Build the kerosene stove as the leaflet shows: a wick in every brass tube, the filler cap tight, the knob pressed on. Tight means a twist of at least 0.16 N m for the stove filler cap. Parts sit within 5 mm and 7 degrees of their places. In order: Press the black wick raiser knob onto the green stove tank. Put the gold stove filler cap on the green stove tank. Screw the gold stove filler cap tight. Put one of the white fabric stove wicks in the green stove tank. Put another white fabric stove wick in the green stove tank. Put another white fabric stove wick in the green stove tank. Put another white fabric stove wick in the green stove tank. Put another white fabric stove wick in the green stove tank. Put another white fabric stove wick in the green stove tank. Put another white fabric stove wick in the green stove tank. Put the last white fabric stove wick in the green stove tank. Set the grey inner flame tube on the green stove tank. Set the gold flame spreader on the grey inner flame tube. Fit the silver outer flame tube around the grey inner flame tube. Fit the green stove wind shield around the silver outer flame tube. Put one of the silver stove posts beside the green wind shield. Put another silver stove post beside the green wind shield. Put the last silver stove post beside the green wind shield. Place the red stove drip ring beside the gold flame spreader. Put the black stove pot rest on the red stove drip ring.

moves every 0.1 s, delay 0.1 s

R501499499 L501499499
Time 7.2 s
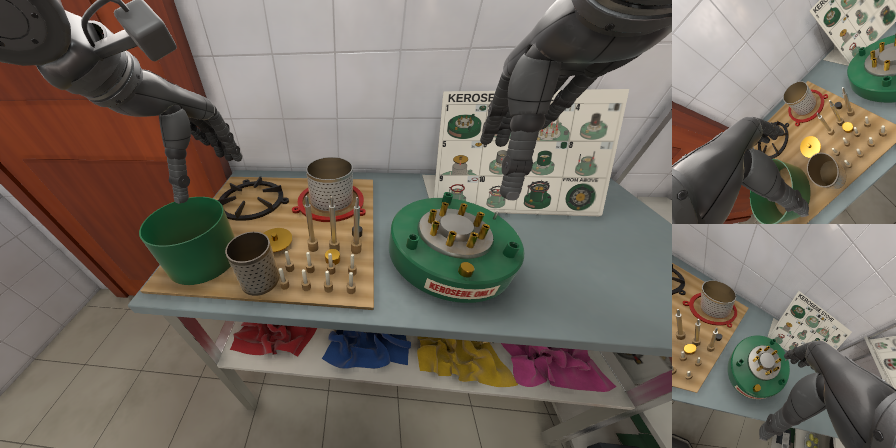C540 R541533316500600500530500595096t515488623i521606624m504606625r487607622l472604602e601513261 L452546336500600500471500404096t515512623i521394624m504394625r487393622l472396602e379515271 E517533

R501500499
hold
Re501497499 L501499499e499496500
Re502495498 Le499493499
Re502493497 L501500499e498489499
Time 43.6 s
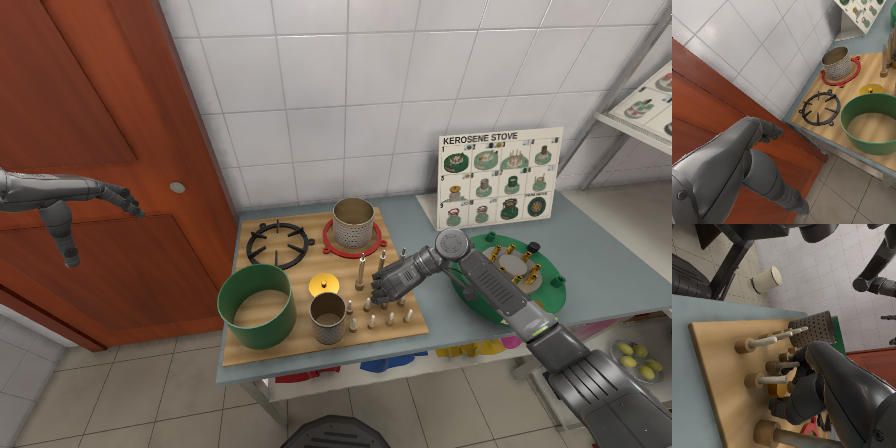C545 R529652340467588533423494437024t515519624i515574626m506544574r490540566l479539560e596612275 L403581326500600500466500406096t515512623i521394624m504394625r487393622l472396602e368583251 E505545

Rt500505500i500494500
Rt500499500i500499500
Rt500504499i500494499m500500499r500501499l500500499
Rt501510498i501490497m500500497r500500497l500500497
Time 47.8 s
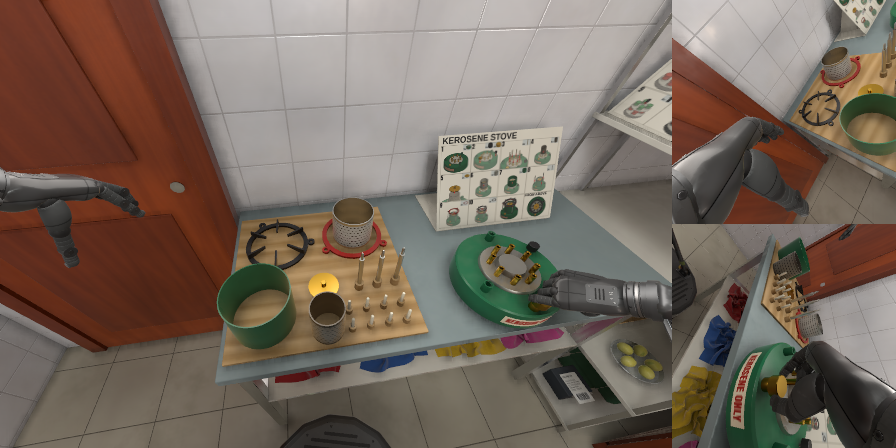C545 R614632324505588547403494522017t515524624i516568625m506545562r490543556l478542551e633578224 L403581327500600501466501406096t515512623i521394624m504394625r487393622l472396602e367583252 E505545

hold
R499501501
R497502502499500500500
R497504502498500500500
R498505502
R500506501
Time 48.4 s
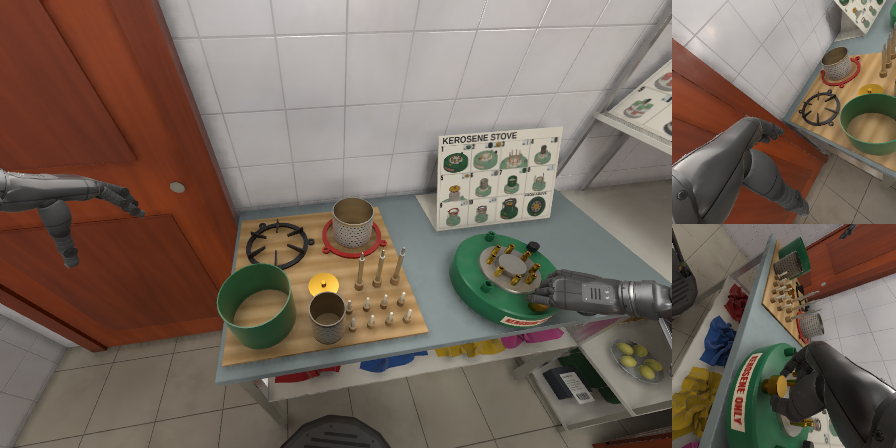C545 R613634324505589545403494522017t515524624i516568625m506545562r490543556l478542551e633578225 L403581327500600501466501406096t515512623i521394624m504394625r487393622l472396602e367583252 E505545

R500506501
R500505500
hold
hold
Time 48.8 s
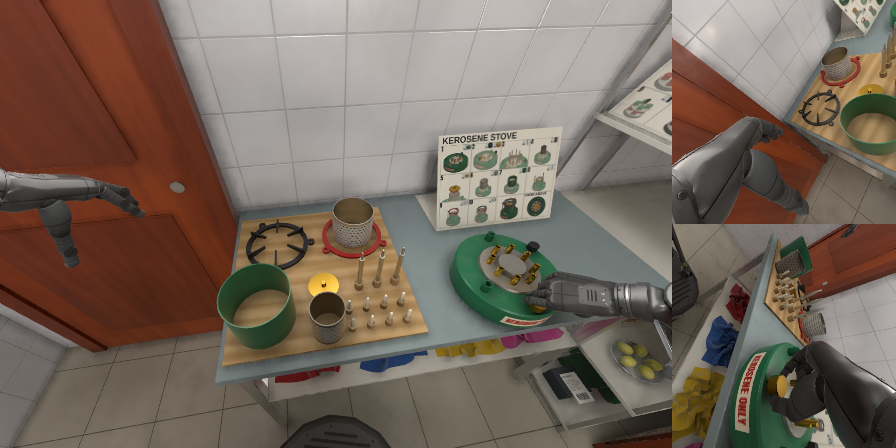C545 R613635324505589545403494522017t515524624i516568625m506545562r490543556l478542551e633580226 L403581327500600501466501406096t515512623i521394624m504394625r487393622l472396602e367583252 E505545

hold
Rt501508499i501493499
Rt500501500i500499500
Rt500499500i500501500
Rt500499500i500501500
Rt500498500i500502500
Rt500498500i500503500
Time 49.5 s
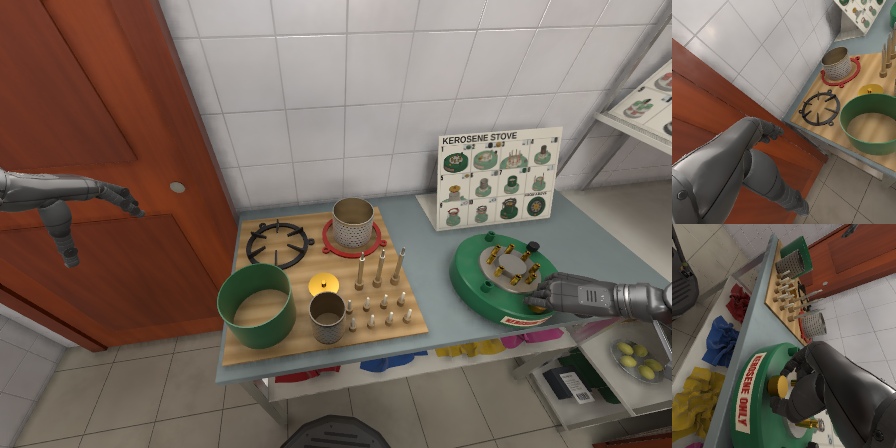C545 R613636324505589545403494522020t514522624i515569625m506545562r490543556l478542551e633580225 L403581327500600501466501406096t515512623i521394624m504394625r487393622l472396602e367583252 E505545

Rt500496500i500504500
Rm500499503r500499502l500499501
Ri500503500m500498507r500497503l501497503
Rt501500500m500498507r500498506l500499504
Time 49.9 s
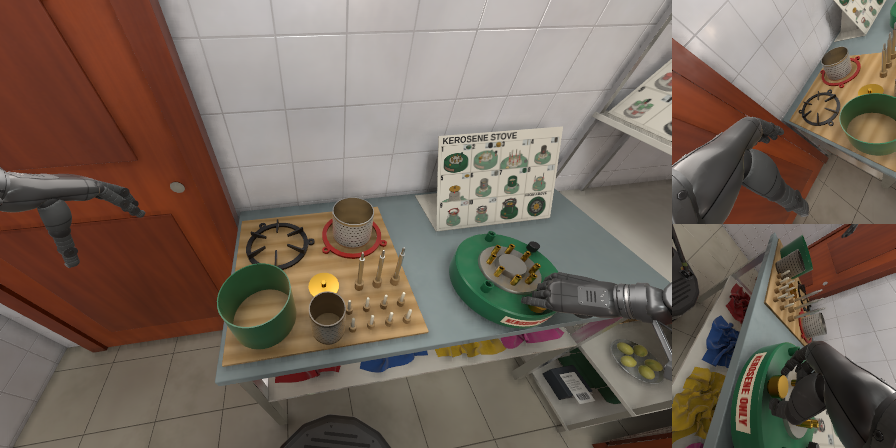C545 R613636324505589545403494522024t514519624i515573625m506545562r490543556l478542551e633580225 L403581327500600501466501406096t515512623i521394624m504394625r487393622l472396602e367583252 E505545

R500495501m500500506r500499504l500499503
R500487501m500501505l500501504
R500479501499500500500m500501504r500500502l501499504
R500477501495499501500l501499504
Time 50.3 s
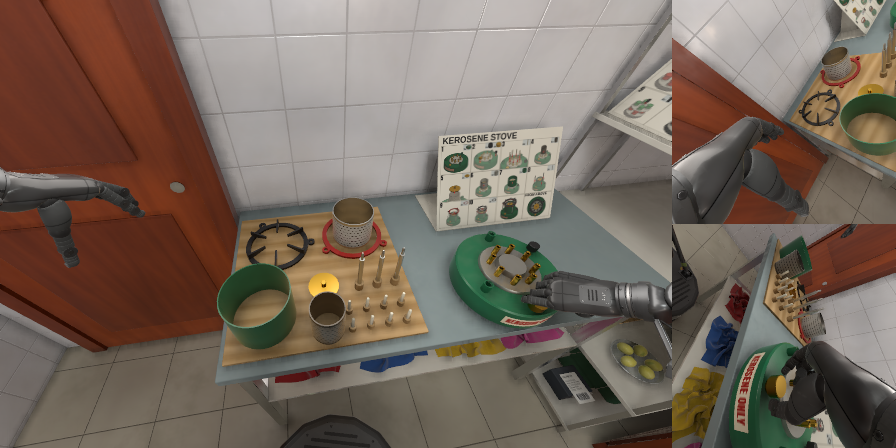C545 R613635324505589545403494522025t515518624i515575625m506543571r490541561l478540555e633579225 L403581327500600501466501406096t515512623i521394624m504394625r487393622l472396602e367583252 E505545

R500479502492499502500r500500502
R501486503490499502500r500500502
R500492502491499502500r500500502
R501496502494500501500r500500502e501497509
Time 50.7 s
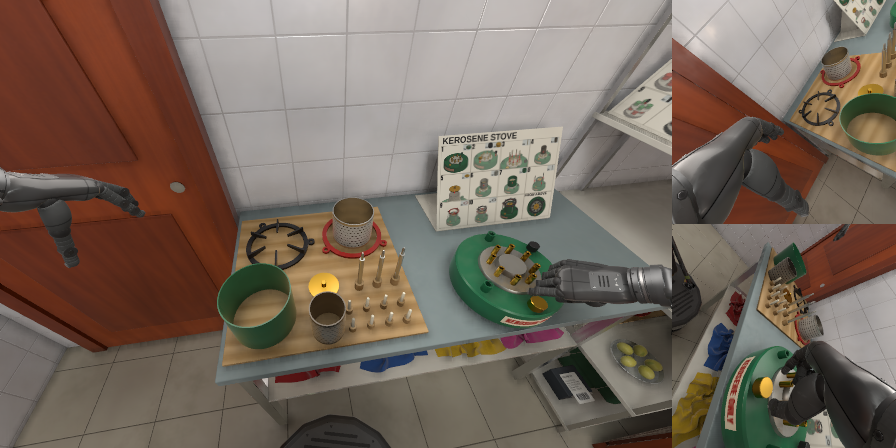C545 R613627325503593537403494522026t515519624i515575625m506544574r490540564l479539559e635574229 L403581327500600501466501406096t515512623i521394624m504394625r487393622l472396602e367583252 E505545

hold
R500499500
hold
hold
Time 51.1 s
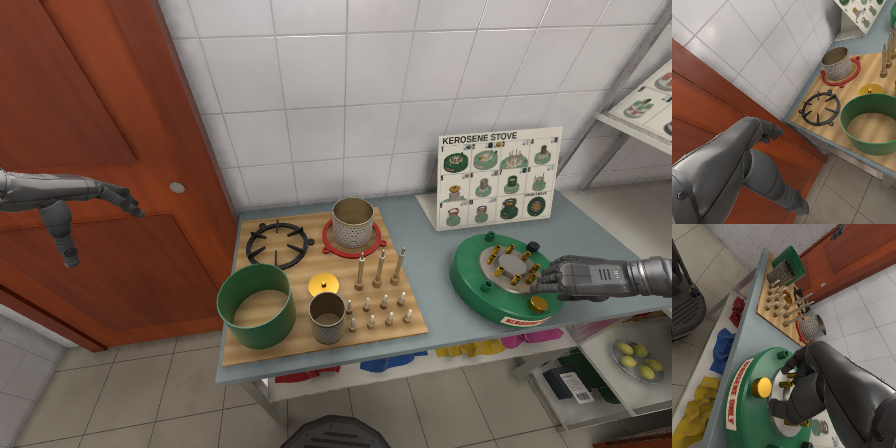C545 R613626325502595533403495522026t515519624i515575625m506544574r490540566l479539560e635573231 L403581326500600501466500406096t515512623i521394624m504394625r487393622l472396602e367583252 E505545

hold
Rt500497501i500504501m500500504
Rt500488501i502514502m499503520
Rt500478501i504520501m498524542
Rt500475498i506523498m499547544
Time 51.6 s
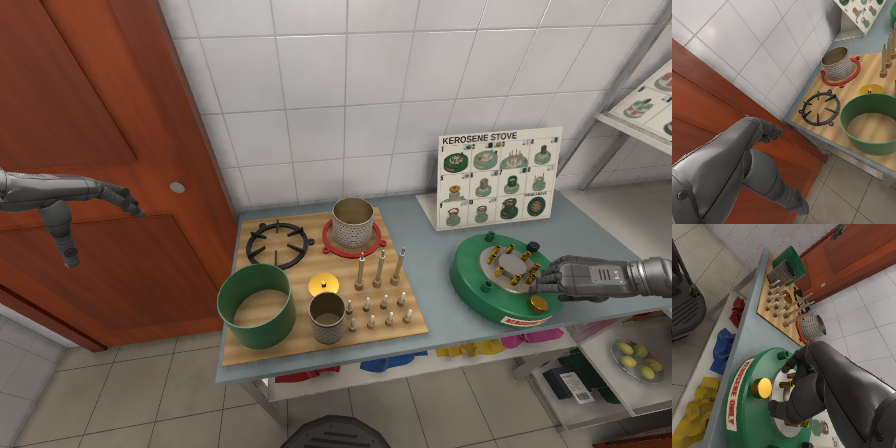C545 R613626324502595533403495522033t515514625i516581627m506543581r490540566l479539560e635573231 L403581327500600501466500406096t515512623i521394624m504394625r487393622l472396602e367583252 E505545

Rt500481497i507517497m501551528
Rm502540509
Rt500496499i502503499m501521501
hold
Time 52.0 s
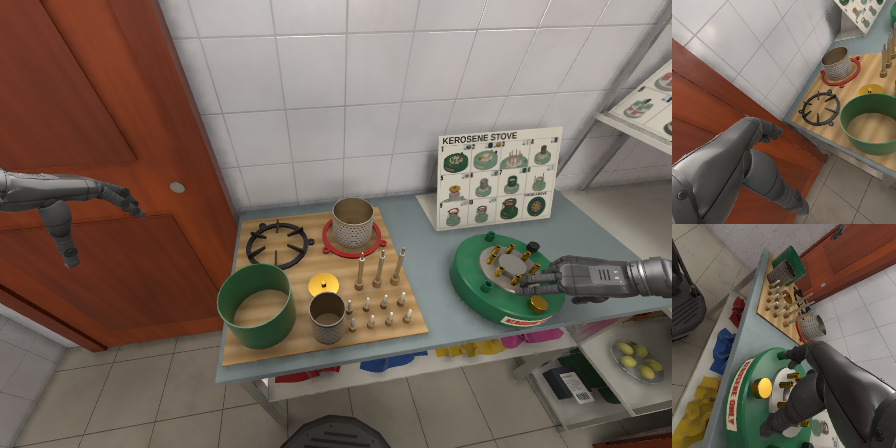C545 R613626324502595533403495522093t515490624i523604625m505592626r490540566l479539560e635573231 L403581327500600501466500406096t515512623i521394624m504394625r487393622l472396602e367583252 E505545

R500499501t500502501i500498501m500498500
R500491501t500507501i500493501m500490499
R500482500t500512501i500488501m500489499
R500480501496499501500t500513501i500490500m500489500
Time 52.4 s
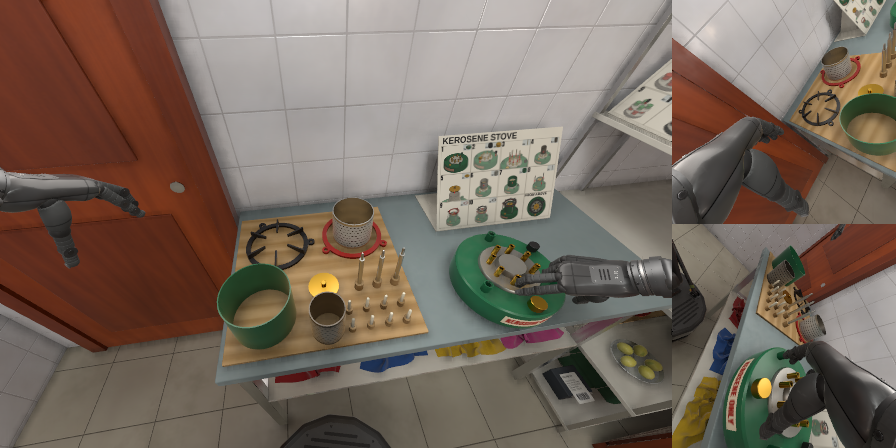C545 R613625325502595533403494522096t515490624i524602625m506601626r490540566l479539560e635573231 L403581327500600501466500406096t515512623i521394624m504394625r487393622l472396602e367583252 E505545

R500486502490499503500i500494498m500488500
R501493504483499505500i500493499m500488500
R502497505479498506500t500503498i500489500m500488500
R501500505481498505500t500508499i500487500m500490500
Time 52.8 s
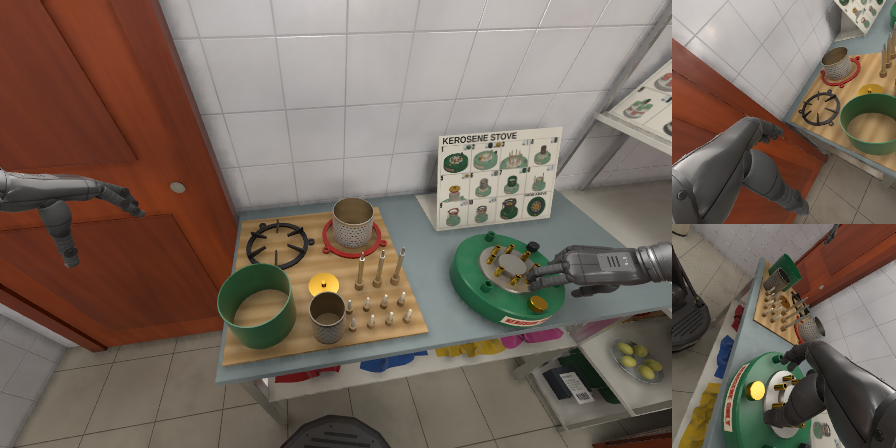C545 R613620325499597522403494522069t515503625i523590625m506586625r490540566l479539560e634575237 L403581327500600501466501406096t515512623i521394624m504394625r487393622l472396602e368583252 E505545

R500504504485498503500t500511500i500489500m500495500
R500514501t500512500i500495500m500497500
R499524500497500500500t500503500m500497500
R500528499t501515498i499492499m500490498r500500498l500501498
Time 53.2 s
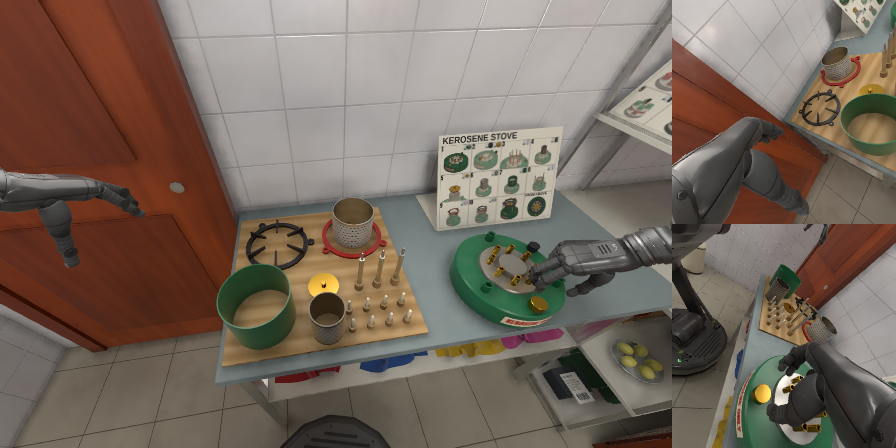C545 R613621325493600503402493521050t515512624i524577625m506577625r490540566l479539560e631582247 L403581326500600500466500406096t515512623i521394624m504394625r487393622l472396602e367583251 E505545

R500524499t500502500i500499500m500499500r500500501l500501500
R500515500500500500500t500510498i500495499m500497499r500500499l500500499
Rt499496501i501504501m500505501r500500501l500500501
hold
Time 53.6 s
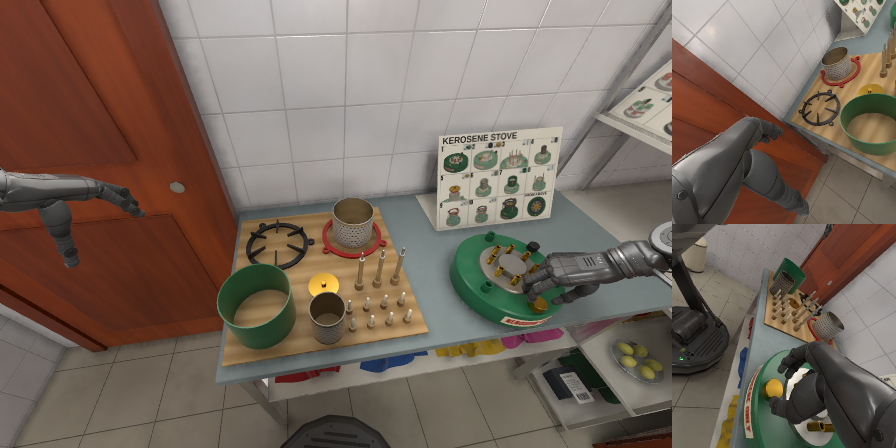C545 R613631325493600502402493521035t516522624i523573625m506572625r490540565l478539559e630585248 L403581326500600501466500406096t515512623i521394624m504394625r487393622l472396602e367583252 E505545

R500499500i500503500
hold
hold
R501504499
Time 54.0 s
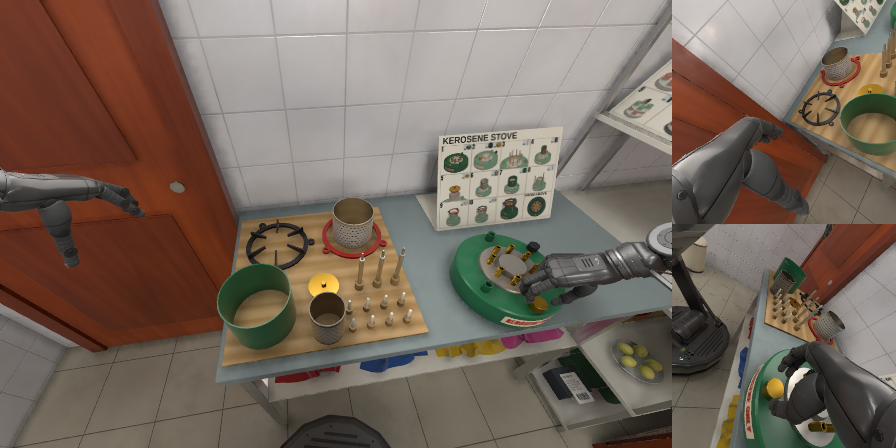C545 R613631325493600502402493521041t515519625i524575625m506575625r490540566l478539559e630585248 L403581326500600501466500406096t515512623i521394624m504394625r487393622l472396602e367583252 E505545

R501509499
R501513499
R500512500
R500507500
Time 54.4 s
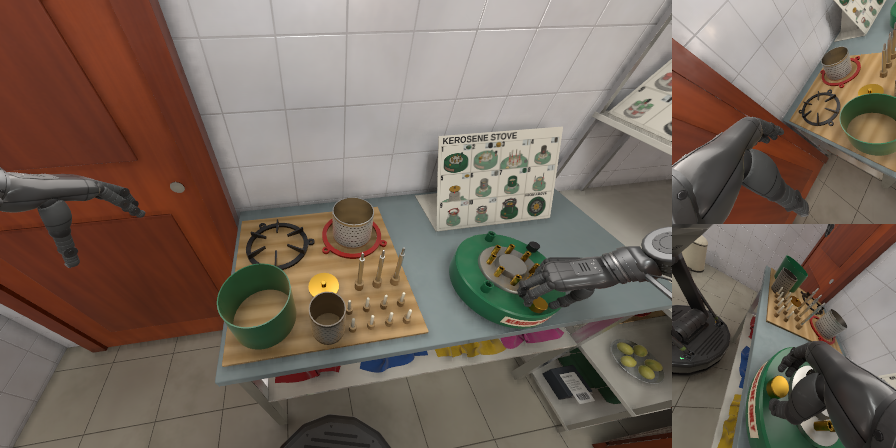C545 R613635324493600501402493521041t515519625i523575625m506575625r490540566l478539559e629586247 L403581326500600501466500406096t515512623i521394624m504394625r487393622l472396602e367583252 E505545

R500503500
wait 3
Rt500501500i500499500m500498500
hold
R500499500500502500500t500507500i500496500m500495500
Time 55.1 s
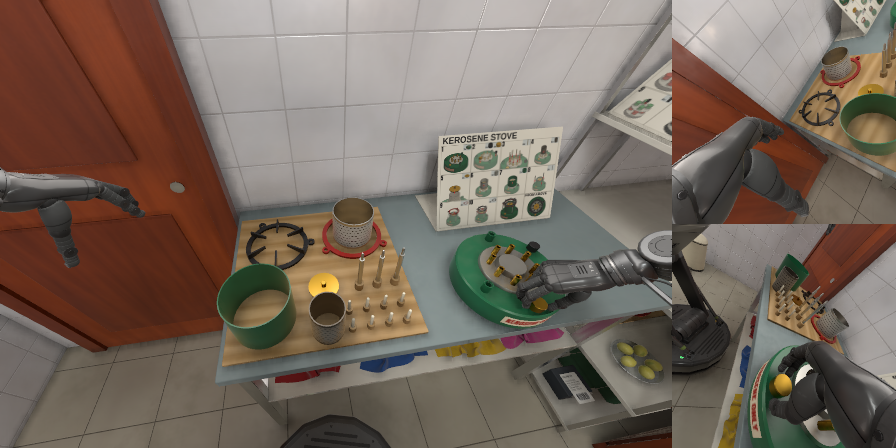C545 R613636324493600502402493521041t515519625i523575625m506575625r490540566l478539559e629587247 L403581326500600501466500406096t515512623i521394624m504394625r487393622l472396602e367583252 E505545

R500499500500506500500t500506500i500491500m500495500
R500499500500519500500t500506500i500496500m500495500
R500500499500538500500t500500499i500496500m500495500e514475461
R500500498500551500500t501502499i500500501m501500500
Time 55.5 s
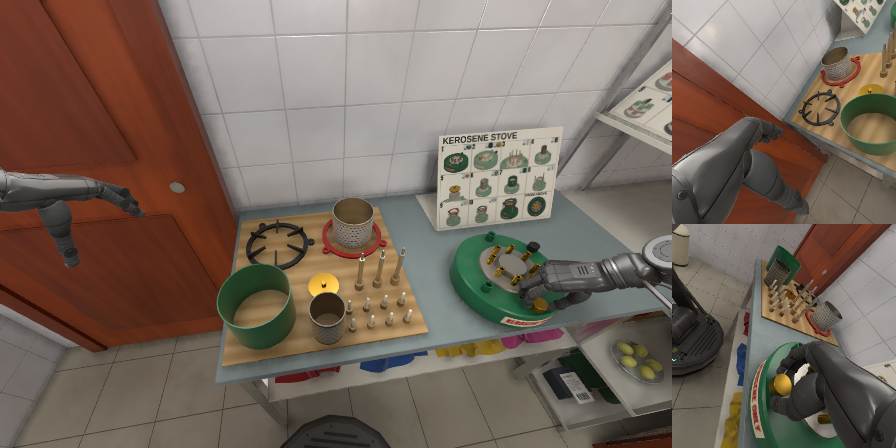C545 R613636324494600502405493530030t514524625i524569625m506569625r490540566l478539560e630586244 L403581326500600500466500406096t515512623i521394624m504394625r487393622l472396602e367583251 E505545

R500499498500553500500t503518495i499492498m500493497r500500499l501500499
R500499499501549500500t504533488i498484495m499484493r500500497l501500497
R500499501501540500500t505541481i497477492m499477490
R499498501501531500500t505539482i497477492r500500497l501500497
